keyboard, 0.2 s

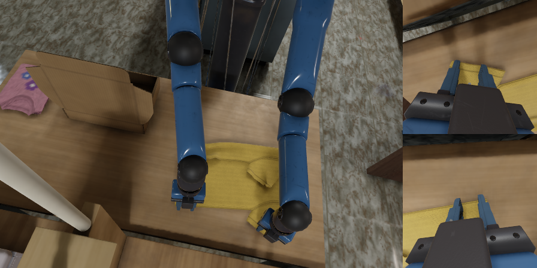R 35 872 231, -3 99 -15, -100 -2 4, 32. L 295 887 157, 0 100 0, -80 0 60, 39. Base. Camera 901, 8 87 49, 100 -10 0

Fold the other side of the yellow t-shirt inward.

R> d1 s1 k1
